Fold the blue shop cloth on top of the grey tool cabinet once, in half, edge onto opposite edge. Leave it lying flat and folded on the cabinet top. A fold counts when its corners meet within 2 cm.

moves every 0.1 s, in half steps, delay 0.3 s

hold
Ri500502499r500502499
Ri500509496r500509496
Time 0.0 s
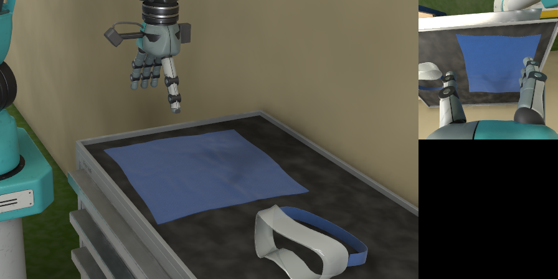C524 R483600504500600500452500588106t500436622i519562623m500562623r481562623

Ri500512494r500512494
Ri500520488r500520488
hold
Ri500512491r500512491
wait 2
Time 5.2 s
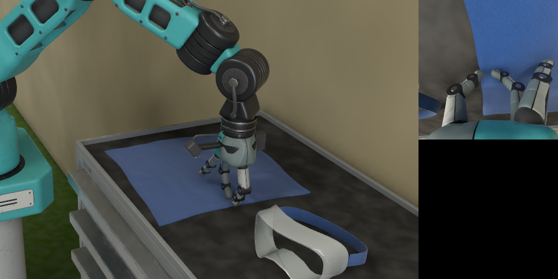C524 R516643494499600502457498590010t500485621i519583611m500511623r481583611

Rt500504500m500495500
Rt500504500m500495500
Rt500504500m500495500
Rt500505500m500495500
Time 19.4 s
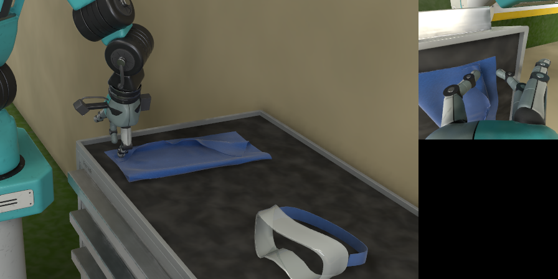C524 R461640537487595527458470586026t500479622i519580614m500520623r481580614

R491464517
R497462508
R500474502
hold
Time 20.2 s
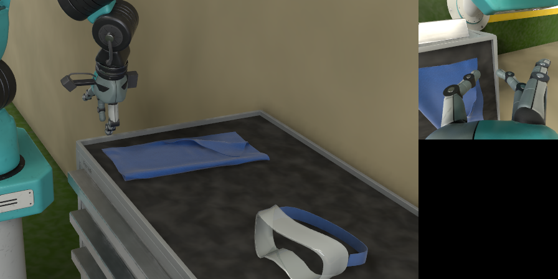C524 R454632545487595527459470586026t500479622i519580614m500520623r481580614

R550506500500502500500
R558506500
R572506501500502500500
R584504502500504500500
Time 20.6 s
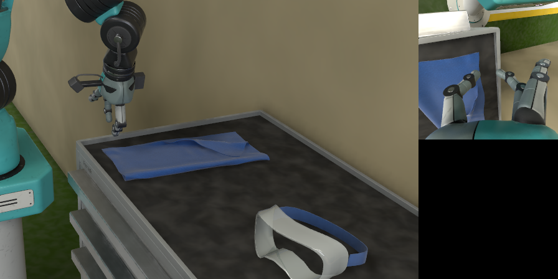C524 R458633545487595527459469586026t500479622i519580614m500520623r481580614

R592502501
R596500501
R596500501500502500500
R594500501
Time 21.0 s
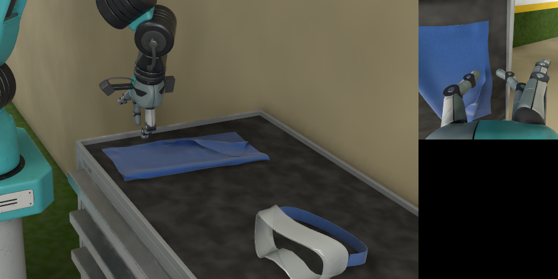C524 R474634545487595528461469587026t500479622i519580614m500520623r481580614

R590500499
R586500502500502498500
R580502502
R574502500
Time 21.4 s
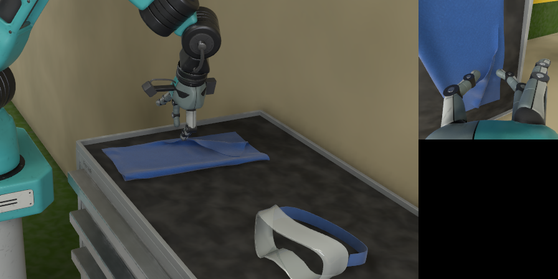C524 R494634545487595528462469587026t500479622i519580614m500520623r481580614

R568504499
R558508500
R540516501
R520524504
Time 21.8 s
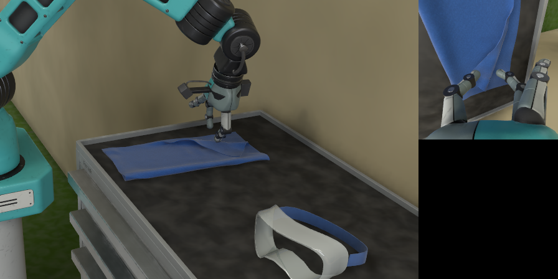C524 R511634546488595528462469587026t500479622i519580614m500520623r481580614

R507526508
R501524510
R499516514
R500508520
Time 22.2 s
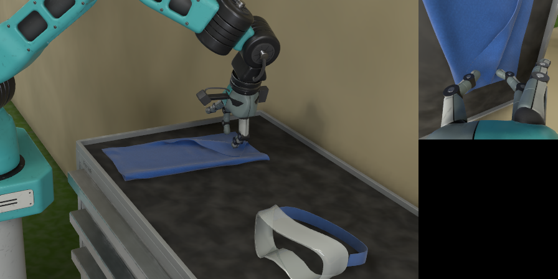C524 R518638546488595528462469587026t500479622i519580614m500520623r481580614

R500502526
R498500532
R499500538
R499500542
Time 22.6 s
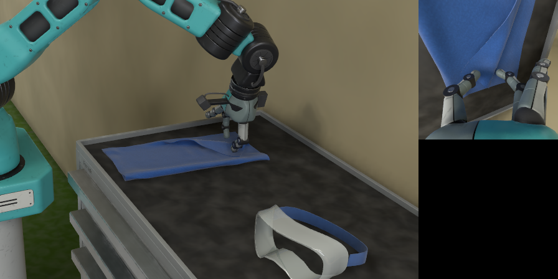C524 R518641549488595528462469587026t500479622i519580614m500520623r481580614

R499500544
R497500546
R497500546
R500500548
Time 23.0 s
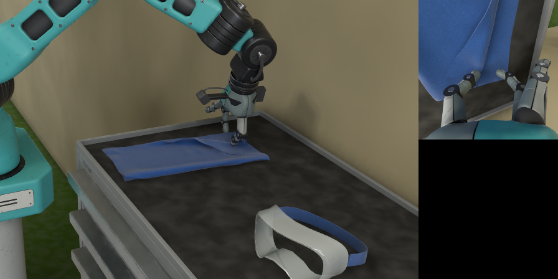C524 R518641558488595528462469587026t500479622i519580614m500520623r481580614

R498498548
R495496546
R493484539
R490474529
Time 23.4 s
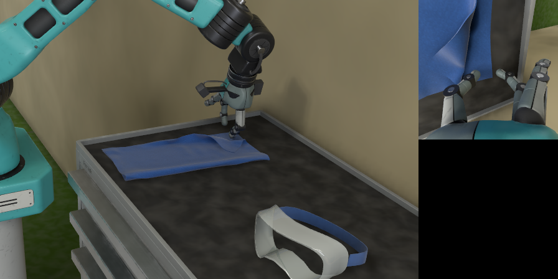C524 R517641566488595528462470587026t500479622i519580614m500520623r481580614

R493462517
R496460506
R500474500
R498490500
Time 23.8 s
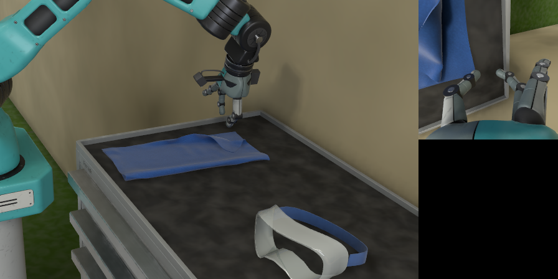C524 R516637575488595528462470587026t500479622i519580614m500520623r481580614

hold
R500500500
R502502498
R501504484
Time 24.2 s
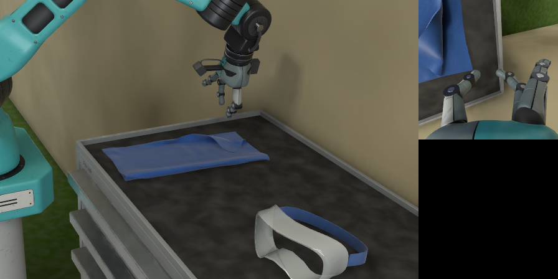C524 R516632575488595528462469587026t500479622i519580614m500520623r481580614

R502508468
R502508452
R502506444
R501504440
R501502440
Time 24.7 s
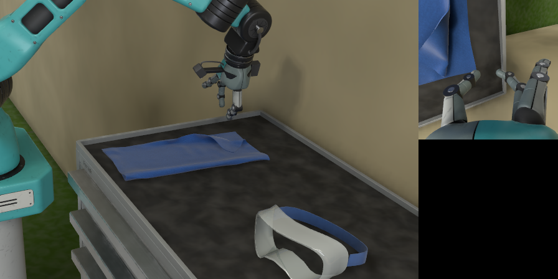C524 R516633572488595528462469587026t500479622i519580614m500520623r481580614

R501500440
R502502444
R502508452
R501516464
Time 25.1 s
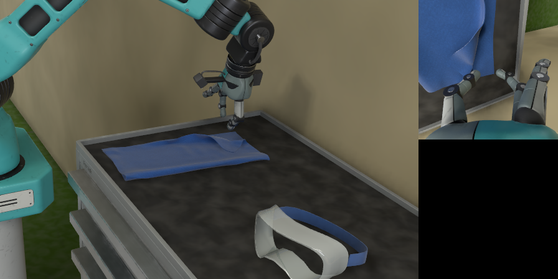C524 R516634560488595528462469587026t500479622i519580614m500520623r481580614

R501524482
R502528496
R500524506
R501518512
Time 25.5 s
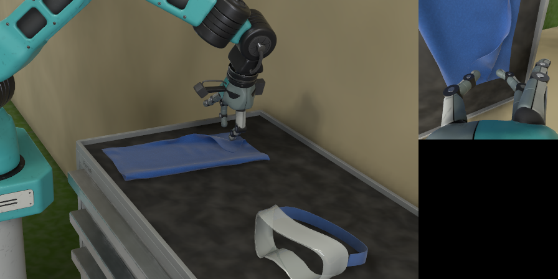C524 R516635551488595528462469587026t500479622i519580614m500520623r481580614

R501510518
R502506524
R500502530
R503500534
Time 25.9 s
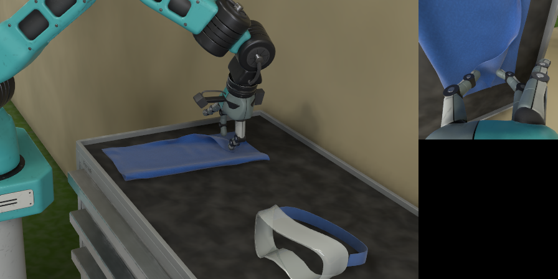C524 R517640550488595528462469587026t500479622i519580614m500520623r481580614

R503500538
R503500542
R501500542
R501500544
